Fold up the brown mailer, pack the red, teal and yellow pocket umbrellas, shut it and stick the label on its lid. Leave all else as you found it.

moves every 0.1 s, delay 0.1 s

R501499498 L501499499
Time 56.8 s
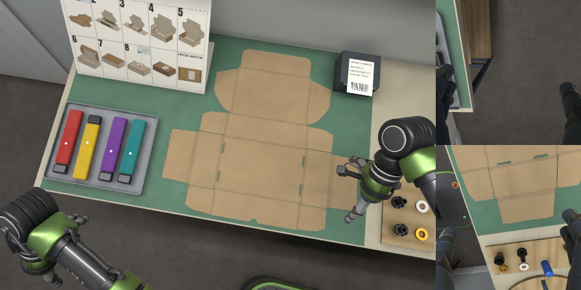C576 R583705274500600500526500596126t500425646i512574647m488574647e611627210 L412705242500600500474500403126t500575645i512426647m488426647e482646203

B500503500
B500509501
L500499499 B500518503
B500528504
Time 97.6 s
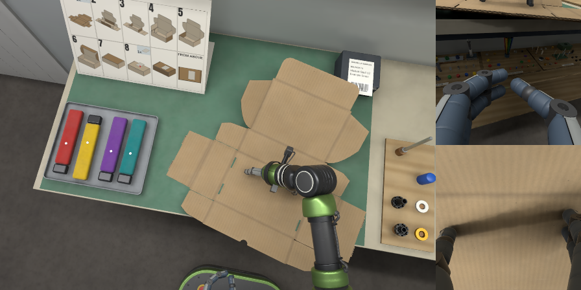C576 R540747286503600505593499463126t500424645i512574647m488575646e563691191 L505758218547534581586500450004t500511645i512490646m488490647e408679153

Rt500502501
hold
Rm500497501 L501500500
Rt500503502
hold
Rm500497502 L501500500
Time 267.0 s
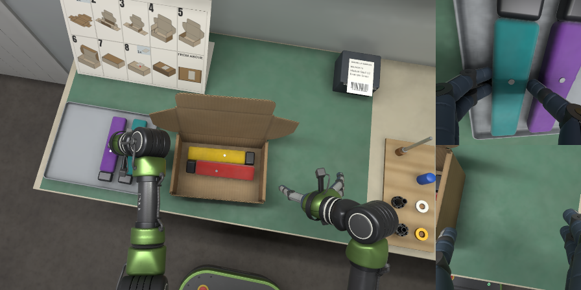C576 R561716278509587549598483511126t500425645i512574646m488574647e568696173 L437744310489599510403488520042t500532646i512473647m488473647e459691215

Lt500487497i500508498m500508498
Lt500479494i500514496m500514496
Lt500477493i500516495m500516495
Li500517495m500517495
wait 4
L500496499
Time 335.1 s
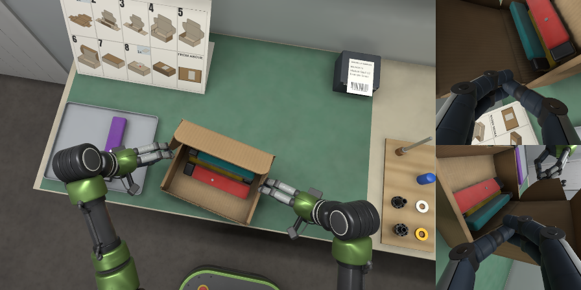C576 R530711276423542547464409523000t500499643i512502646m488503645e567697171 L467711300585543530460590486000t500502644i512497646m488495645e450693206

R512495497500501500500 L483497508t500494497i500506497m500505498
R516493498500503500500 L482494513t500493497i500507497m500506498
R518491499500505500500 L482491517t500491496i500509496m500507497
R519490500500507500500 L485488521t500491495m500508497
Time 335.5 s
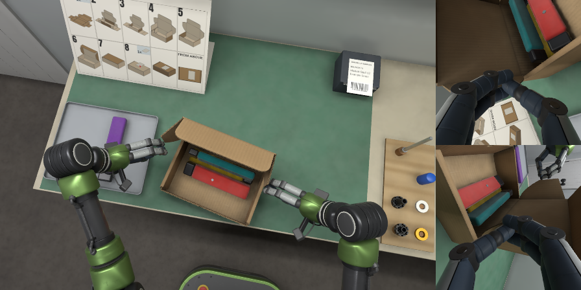C576 R534709276423543548464409523000t500499643i512502646m488503645e567697171 L462711304586543530460590486000t500501643i512497646m488495645e448692210

R517489502500507500500 L489487523m500507497
R514487506500506500500t500508496i500493497m500494498 L496486523t500493496i500508496m500506497
R512486510501505500500t500504498i500496498m500498499 L502485522t500492496
R507486514t500502499i500497499m500499499 L511485516i500509496m500507497
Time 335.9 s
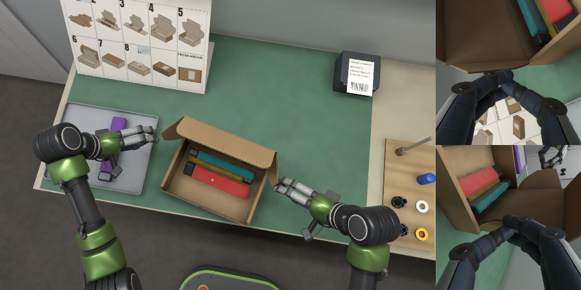C576 R540706277427543553466410526000t500499643i512502646m488503645e568697171 L458707311586543529460591486000t500500643i512498646m488496645e445688218

R502488516 L518485510t500491495
R498489515t500504498i500496498m500497499 L522486503
R495490513 L521487500t500492496
R495492510 L518490498
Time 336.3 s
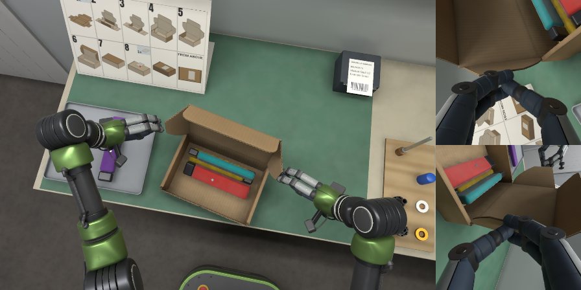C576 R541702282428542556467409526000t500498644i512502646m488504645e568696176 L462702316585543530460590486000t500500643i512498646m488496645e445686222

R496493507 L514492498i500508496
R498495504 L510495498t500493496i500507496m500506497
hold
R500499500 Lt500492496i500508496
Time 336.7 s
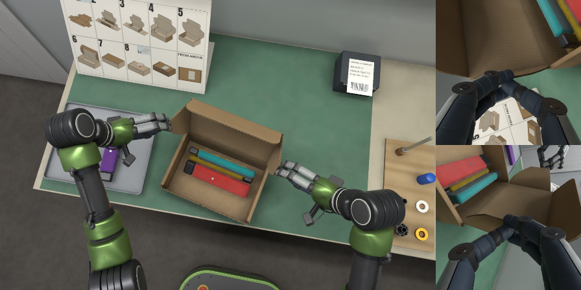C576 R539699285428542556467409526000t500498644i512502646m488504645e568695180 L467700316585543530460590486000t500501643i512498646m488496645e447687222

Rt500505498 Lt500490494i500510495m500508496
hold
Rt500504498 Lt500489494
R501500498m500498499 L500499499m500508496
R502500496 L496499499
R505499492 L491498499
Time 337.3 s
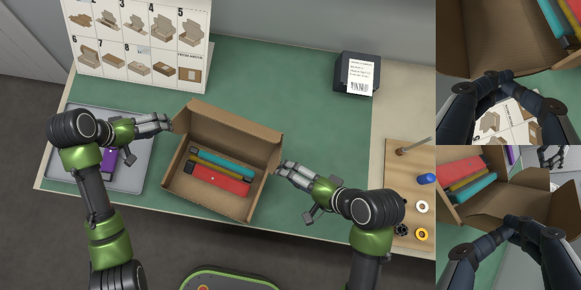C576 R539699285428542556467409526000t500498644i512502646m488504646e568695180 L468700315585543530460590486000t500500643i512498646m488496645e447687222

R510499490 L485498501
R515499489 L482498503
R519500490 L481499506
R520500492 L483500508
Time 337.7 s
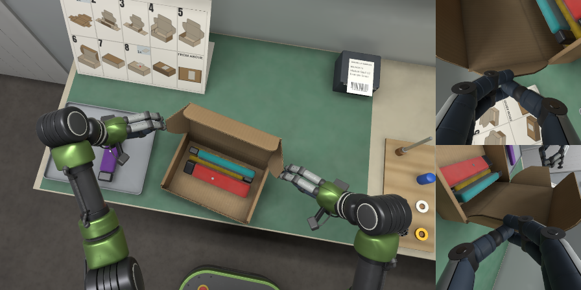C576 R543699282428542556467409526000t500498644i512502646m488504645e569695178 L463699316585543530460590486000t500500643i512498646m488496645e446686223

R518499495t500505498i500495498m500496499 L486499509
R514499498t500507497i500494497m500495498 L490499508
R509499499t500508496i500493496m500494497
hold
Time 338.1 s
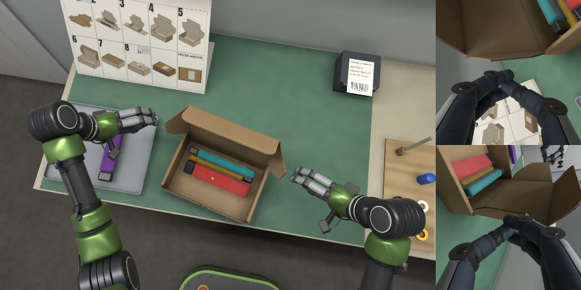C576 R548699281428542556467409526000t500498644i512502646m488504646e570696176 L458699320586543529460590486000t500500643i512498646m488496645e443684226

Rt500509495i500492496m500493496
Rt500511494i500490495m500491496
Rt500511494
Rt500511494
R500499501 L502499500
R500499504 L505498502
R499498508 L509498505
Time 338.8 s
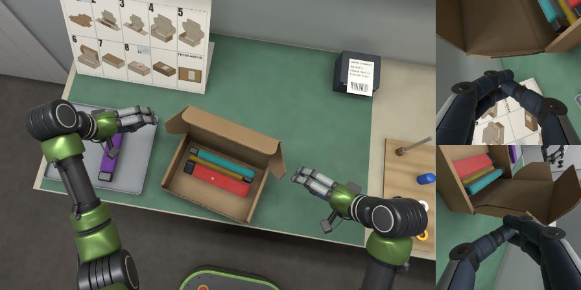C576 R549699281428542556467409526000t500499643i512502645m488503645e570696177 L458699320585543530460590486000t500500643i512498646m488496645e443683227

R498497512 L512498507
R497496515 L515497508
R496497518 L518496508
R494497519 L520495508
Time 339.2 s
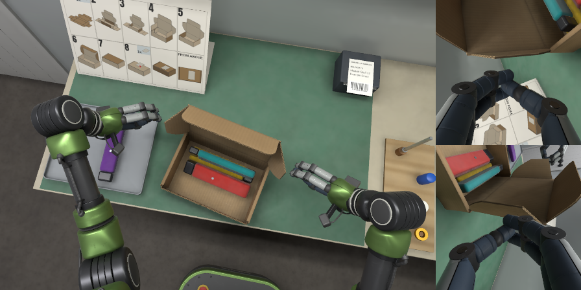C576 R548699285428542556467409526000t500499643i512502645m488503645e570695180 L461699322585543530460590486000t500500643i512498646m488496645e444682228

R492496519500501500500 L521494507
R490495519 L522494505
R489494518 L522495503
R489495513 L518497500
